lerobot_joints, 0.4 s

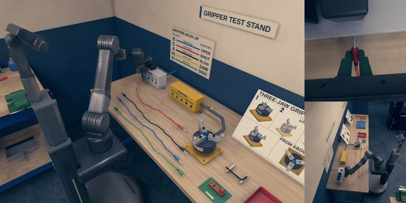R joints -39 47 67 -9 57 44, 606 328 914, 20 0 -98, 0 -100 0, 13. Torso joints 405. Base. Camera -210 -913 1764, 47 66 -59, 81 -59 -2
{"j1.pos": -39.4, "j2.pos": 46.9, "j3.pos": 67.0, "j4.pos": -8.9, "j5.pos": 57.1, "j6.pos": 43.7, "grip.pos": 11, "t1.pos": 405.0, "forward.pos": 0.0, "left.pos": 0.0, "turn_left.pos": 0.0}

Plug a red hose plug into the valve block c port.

{"j1.pos": -39.2, "j2.pos": 47.4, "j3.pos": 66.0, "j4.pos": -8.8, "j5.pos": 57.5, "j6.pos": 43.4, "grip.pos": 0, "t1.pos": 405.0, "forward.pos": 0.1, "left.pos": 0.1, "turn_left.pos": 0.0}
